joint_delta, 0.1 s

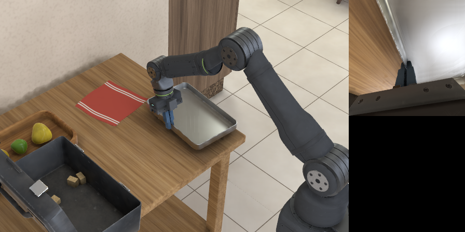R joints -2 60 62 3 73 6, 630 34 40, -27 4 -96, -9 -100 -1, 3. Camera -461 1098 1449, 53 -53 -67, -70 -72 2

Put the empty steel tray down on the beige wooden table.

R501516493494494510497
